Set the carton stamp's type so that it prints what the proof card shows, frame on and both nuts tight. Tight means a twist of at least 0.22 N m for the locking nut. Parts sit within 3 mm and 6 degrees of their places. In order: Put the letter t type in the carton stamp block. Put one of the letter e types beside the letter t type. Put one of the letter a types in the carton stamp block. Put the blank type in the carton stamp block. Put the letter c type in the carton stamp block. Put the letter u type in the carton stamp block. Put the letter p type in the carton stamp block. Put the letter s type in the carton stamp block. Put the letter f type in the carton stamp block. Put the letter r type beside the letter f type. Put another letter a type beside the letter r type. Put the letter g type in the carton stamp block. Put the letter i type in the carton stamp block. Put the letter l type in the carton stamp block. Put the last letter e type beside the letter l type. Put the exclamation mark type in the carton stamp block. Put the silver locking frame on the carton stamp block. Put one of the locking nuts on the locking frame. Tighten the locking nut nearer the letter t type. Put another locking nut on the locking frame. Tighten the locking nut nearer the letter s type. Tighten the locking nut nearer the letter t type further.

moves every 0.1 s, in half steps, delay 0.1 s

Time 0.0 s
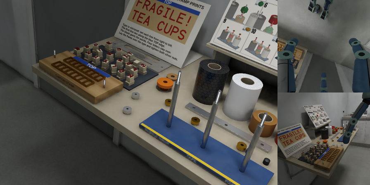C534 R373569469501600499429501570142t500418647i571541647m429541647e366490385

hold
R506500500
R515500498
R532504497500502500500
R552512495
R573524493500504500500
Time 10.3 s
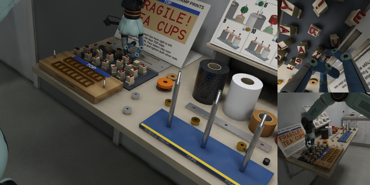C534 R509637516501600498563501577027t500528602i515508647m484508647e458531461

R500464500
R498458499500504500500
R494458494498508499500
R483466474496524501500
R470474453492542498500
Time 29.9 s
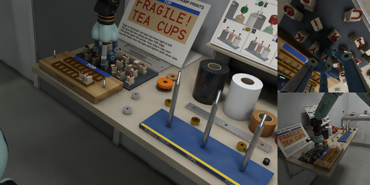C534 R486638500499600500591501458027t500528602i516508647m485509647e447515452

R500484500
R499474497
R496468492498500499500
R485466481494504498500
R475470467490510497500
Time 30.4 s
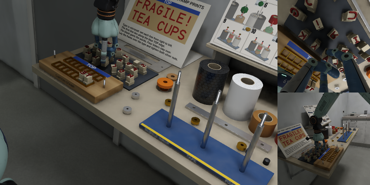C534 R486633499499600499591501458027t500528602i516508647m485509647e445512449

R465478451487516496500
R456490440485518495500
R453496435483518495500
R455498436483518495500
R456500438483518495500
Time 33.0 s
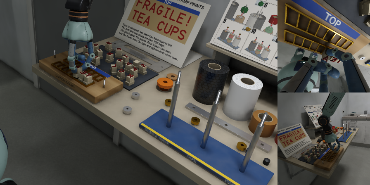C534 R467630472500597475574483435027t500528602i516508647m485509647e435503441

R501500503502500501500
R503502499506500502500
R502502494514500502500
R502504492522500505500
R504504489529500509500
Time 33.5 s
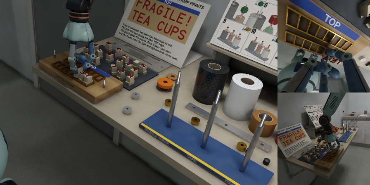C534 R467631472499598480574487434027t500528602i516508647m484509647e435502440

R504502487529500509500
R505502489525500508500
R504502495513500504500
hold
hold
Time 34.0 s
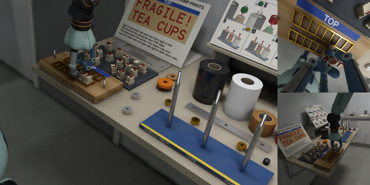C534 R468632470493600501574506433027t500528602i516508647m485509647e435499433

hold
Ri508505500m492505500
Ri507504499m493504499
hold
Ri506503500m494503500
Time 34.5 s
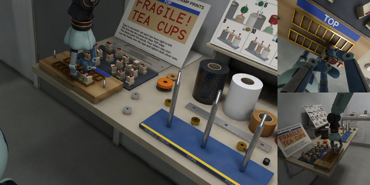C534 R468632470493600501574506433033t500528602i520511646m481511647e435499433

Ri502502500m497501500
Ri500501501m499500500
hold
hold
hold
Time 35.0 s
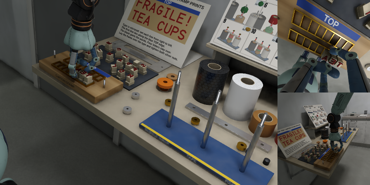C534 R468632470493600501574506433039t500528602i523513647m476513647e435499433

hold
hold
R500492500
R500484500
R500476500
R500474500
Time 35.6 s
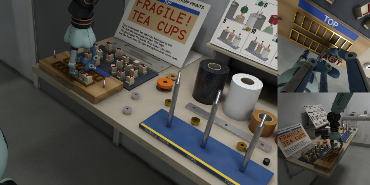C534 R468629470493600501574506433039t500528602i523513647m477513646e434499432

R502478501
R506482506
R525490520500498500500
R544498534501494498500
R565502554501490498500
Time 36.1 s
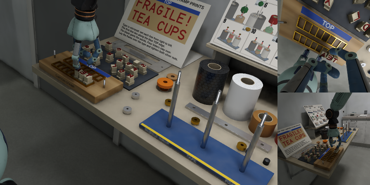C534 R472625473494600501575506434039t500528602i523513647m477513646e433498431

R582502567501488496500
R590502574499488496500
R593504577499488496500
R595512578502486494500
R592520575502486494500
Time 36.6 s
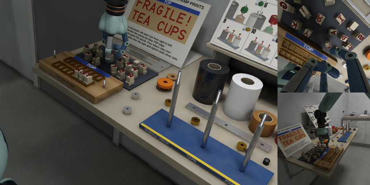C534 R495626491496600500582503443038t500528602i523513647m477513646e446508443

R583524570499488496500
R572526560501490496500
R553522544501492496500
R532514527
R515508513
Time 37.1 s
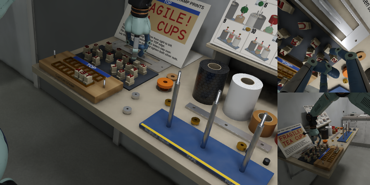C534 R514631506498600499587501451038t500528602i523513647m477513646e459526454

hold
hold
hold
hold
R498504499
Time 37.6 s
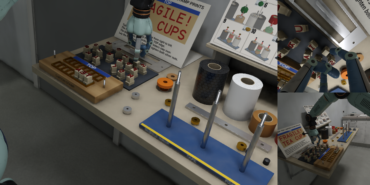C534 R515632507499600500587501451039t500528602i523513647m477513646e460528456

R498510499500498500500
R500516500
R500518500
R500520500
R500518500
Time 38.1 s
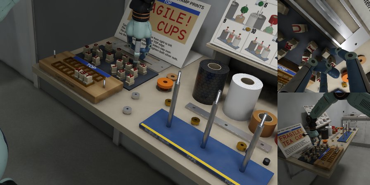C534 R515636507499600500588501452039t500528602i523513647m477513646e461529456

R500514500
R500510500
hold
hold
hold
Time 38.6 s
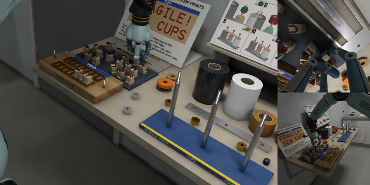C534 R515638507499600500588501452038t500528602i523513647m477513646e462530457

Ri492495500m508496500
hold
hold
Rm504498500
Ri496499499m505497499
Ri494499498m506496499
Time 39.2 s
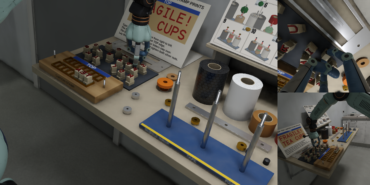C534 R515638507499600500588501452029t500528602i517509647m483510647e462530457

Ri493498498m508496498
Ri491498497m509496497
Ri490499497m510497496
Ri489499496m511498495
hold
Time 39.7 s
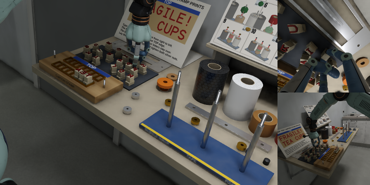C534 R515638507499600500588501452027t500528602i516508647m484507647e462530457

hold
R500494500
R500484500
R496470499
R491458495498502499500
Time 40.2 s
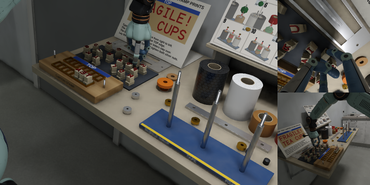C534 R515636507499600500588501452026t500528602i516508647m484507647e461530457

R474452484496504499500
R453452471494504498500
R428450457490508497500
R408456444486510498500
R396468437484512497500
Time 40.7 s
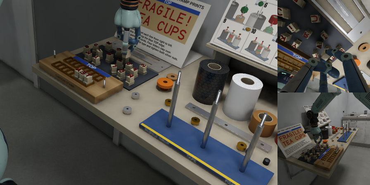C534 R503623500501600494585496447026t500528602i516508647m485507647e452517451

R394482436484512497500
R394492436484512497500
R396498437485512495500
R405502441487510496500
R417508449488510498500
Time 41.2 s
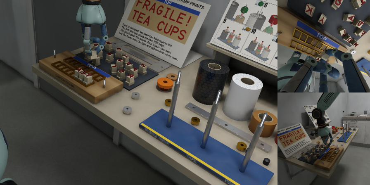C534 R474620483505598481579485440026t500528602i516508647m485507647e436503441

R440518465490508499500
R463524478492504500500
R482528490496502501500
R495528496
R500522500
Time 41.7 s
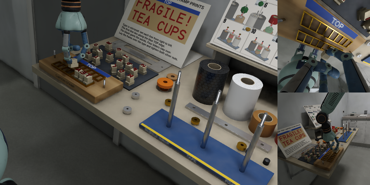C534 R463625475505597475575480437026t500528602i516508647m485507647e431500439

R500516500
R500508500
hold
hold
R500500500500498500500
R503504497501490503500
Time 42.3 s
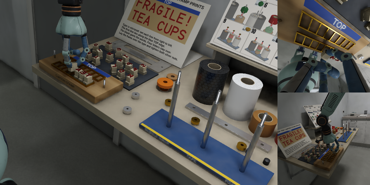C534 R463628475505597475576480437026t500528602i516508647m485507647e432502441

R506506495503482505500
R504508493505484506500
R503508497503492503500
R501506498
R500504500
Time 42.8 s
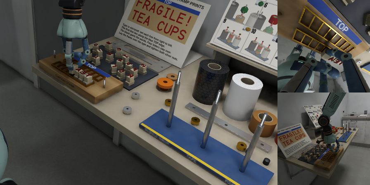C534 R463630474504597478582484445026t500528602i516508647m485507647e433502441

R499504502
hold
R497502503
R499500504
R501500504
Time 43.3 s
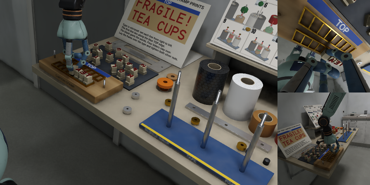C534 R463631475504597478582484445026t500528602i516508647m485507647e433502441

R501500504
R501502503502498501500
R503502499508500500500
R502504494516500503500
R503504490523500507500i499500499m502501499
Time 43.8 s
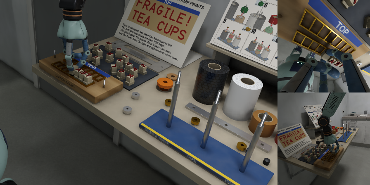C534 R463631475504598480582486445027t500528602i516508647m484508647e433502441

R503504490529500509500i498501499m502502499
R504504489529500509500i498501498m504503498
R505502491523500507500i496501498m506503498
Ri494500497m507502498
Ri492499497m508501498
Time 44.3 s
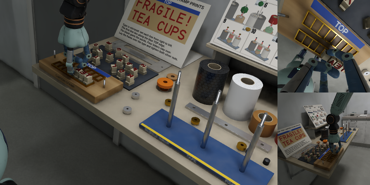C534 R464632473497600503583504444028t500528602i517510647m484510646e433499433

hold
hold
Ri508504500m493504499
Ri507504499
Ri507504498
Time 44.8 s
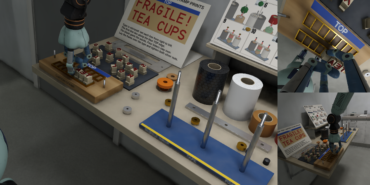C534 R464632473497600504583505444029t500528602i517510646m484510647e433499433

Ri504502500m494503500
Ri501500501m498501501
Rm499500501
Rm501499501
hold
Rm501499500
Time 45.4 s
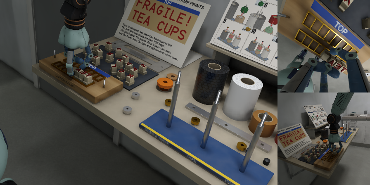C534 R464632473497600504583505444039t500528602i523514646m476514647e433499433

hold
hold
hold
R501494498
R501486498
R500476500
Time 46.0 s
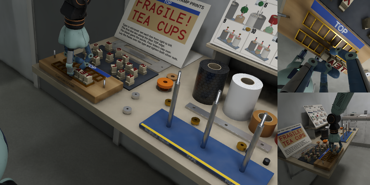C534 R464632473497600504583505444039t500528602i523513646m477514647e433498433

R499468502
R502468515500498500500
R505472533500494500500
R512482564501488498500
R516494591499484497500
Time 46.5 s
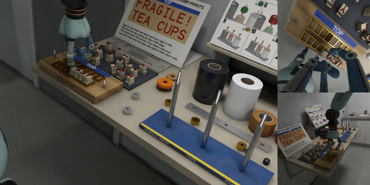C534 R464624477497600504584505446039t500528602i523513646m477514647e430496430

R518502612498482499500
R519508621498480499500
R519518623499478497500
R519526623499478497500
R518530617501480498500
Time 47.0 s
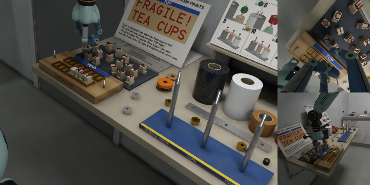C534 R470625506498600501592502461039t500528602i523513646m477514647e437507448

R516530603501482498500
R512524575501486498500
R507516544503492499500
R504506520
R500502506
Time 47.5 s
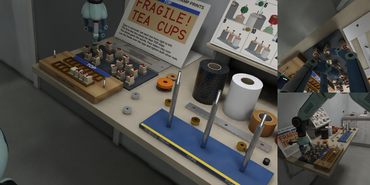C534 R474632529499600499597501474039t500528602i523513646m477514647e442522464

hold
hold
R503504499
R504510499
R502516501
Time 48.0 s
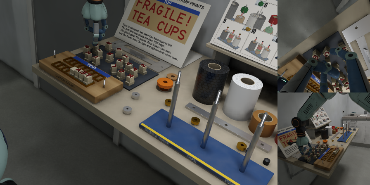C534 R474632530499600500597501475039t500528602i523513646m477514647e442522465

R500518500
R500518500
R500518500
R500512500
R500508500
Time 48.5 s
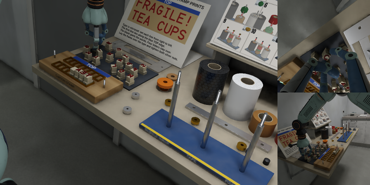C534 R475637530499600500597501475038t500528602i523513646m477514647e443525466

hold
hold
hold
hold
Ri492495500
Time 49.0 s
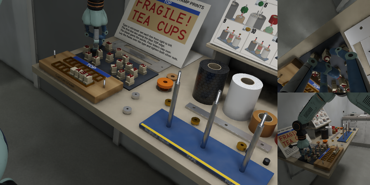C534 R475638530499600500597501475038t500528602i523513646m477513646e443525466

Rm507496501
hold
Rm507496501
Ri498499500m505497499
Ri497499499m507496497
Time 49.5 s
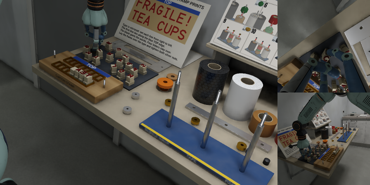C534 R475638530499600500597501475029t500528602i517509647m482510648e443525466

Ri495499499m508496496
Ri493499499m509496495
Ri492499498m510498495
Ri490499497m510499495
Ri488499496m510501496
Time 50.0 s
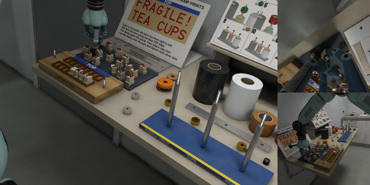C534 R475638530499600500597501475027t500528602i517509648m485507646e443525466

hold
hold
R500494500
R500486500
R500472500
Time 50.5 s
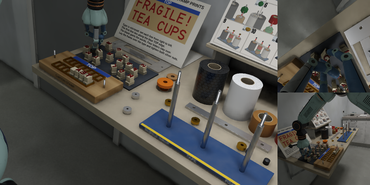C534 R475637530499600500597501475027t500528602i517509648m485508646e443525466

R501464498498498499500
R498460493498492499500
R496462486498482499500
R493470475496462499500
R493482462494442500500
